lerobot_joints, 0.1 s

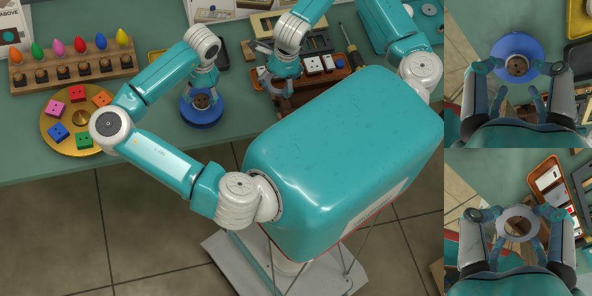R joints 96 37 -64 125 102 -95 -145, 296 -62 124, 0 -1 -100, -27 -96 1, 66, tips 0 -39 122, 39 0 122, 0 40 122, -40 0 122. L joints 83 44 -60 113 -87 100 89, 400 116 97, -1 -1 -100, 100 6 -1, 59, tips 0 36 123, 36 0 123, 0 -36 123, -36 0 123. Torso joints 333. Base. Camera -216 578 1331, 33 -30 -90, -59 -80 5
{"right_j1.pos": 95.7, "right_j2.pos": 37.0, "right_j3.pos": -64.0, "right_j4.pos": 125.3, "right_j5.pos": 101.6, "right_j6.pos": -94.7, "right_j7.pos": -145.5, "right_grip.pos": 52, "right_thumb_x.pos": 0.0, "right_thumb_y.pos": -39.4, "right_thumb_z.pos": 122.3, "right_index_x.pos": 39.1, "right_index_y.pos": 0.0, "right_index_z.pos": 122.5, "right_middle_x.pos": 0.0, "right_middle_y.pos": 39.8, "right_middle_z.pos": 122.4, "right_ring_x.pos": -40.1, "right_ring_y.pos": 0.0, "right_ring_z.pos": 122.4, "left_j1.pos": 83.4, "left_j2.pos": 44.3, "left_j3.pos": -59.6, "left_j4.pos": 112.5, "left_j5.pos": -87.1, "left_j6.pos": 99.7, "left_j7.pos": 88.5, "left_grip.pos": 47, "left_thumb_x.pos": 0.0, "left_thumb_y.pos": 36.0, "left_thumb_z.pos": 123.3, "left_index_x.pos": 36.1, "left_index_y.pos": 0.0, "left_index_z.pos": 123.2, "left_middle_x.pos": 0.0, "left_middle_y.pos": -36.1, "left_middle_z.pos": 123.3, "left_ring_x.pos": -36.2, "left_ring_y.pos": 0.0, "left_ring_z.pos": 123.0, "t1.pos": 332.9, "forward.pos": 0.0, "left.pos": 0.0, "turn_left.pos": 0.0}

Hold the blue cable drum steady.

{"right_j1.pos": 95.7, "right_j2.pos": 37.0, "right_j3.pos": -64.0, "right_j4.pos": 125.3, "right_j5.pos": 101.6, "right_j6.pos": -94.7, "right_j7.pos": -145.5, "right_grip.pos": 40, "right_thumb_x.pos": 0.0, "right_thumb_y.pos": -5.6, "right_thumb_z.pos": 108.8, "right_index_x.pos": -5.9, "right_index_y.pos": -3.0, "right_index_z.pos": 99.5, "right_middle_x.pos": 0.0, "right_middle_y.pos": -6.3, "right_middle_z.pos": 99.8, "right_ring_x.pos": 5.9, "right_ring_y.pos": -3.0, "right_ring_z.pos": 99.4, "left_j1.pos": 81.5, "left_j2.pos": 44.2, "left_j3.pos": -60.9, "left_j4.pos": 113.2, "left_j5.pos": -89.4, "left_j6.pos": 98.3, "left_j7.pos": 88.4, "left_grip.pos": 46, "left_thumb_x.pos": 0.0, "left_thumb_y.pos": 36.7, "left_thumb_z.pos": 123.6, "left_index_x.pos": 35.8, "left_index_y.pos": 0.0, "left_index_z.pos": 122.7, "left_middle_x.pos": 0.0, "left_middle_y.pos": -35.8, "left_middle_z.pos": 122.7, "left_ring_x.pos": -36.5, "left_ring_y.pos": 0.0, "left_ring_z.pos": 123.0, "t1.pos": 332.9, "forward.pos": 0.0, "left.pos": 0.0, "turn_left.pos": 0.0}
